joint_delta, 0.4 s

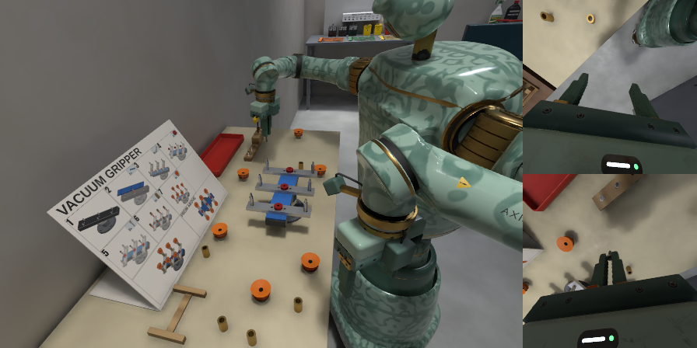R joints 93 67 -75 126 -132 124 61, 405 -297 143, 3 -4 -100, -72 -69 0, 9. L joints 117 82 -92 129 145 -124 13, 362 356 182, 0 -1 -100, -98 -22 0, 74. Torso joints 285. Base. Camera 545 597 566, -10 -83 -55, -98 17 -7

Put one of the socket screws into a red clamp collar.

R529448477538525475436491 L498500499500496503497500 T501 B500500500
